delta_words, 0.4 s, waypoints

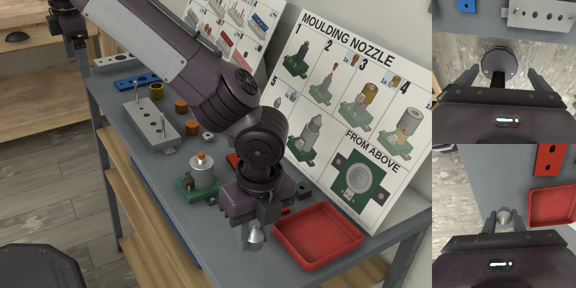R 68 551 470, 1 100 0, 90 -1 45, 33. L -317 447 900, 0 100 0, 49 0 -87, 110. Base. Camera 611, 1 60 80, 100 -1 0

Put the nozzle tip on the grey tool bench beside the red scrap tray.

R left 24 near 48 cw 3 close 6 L left 1 tipaway 0 B507502531
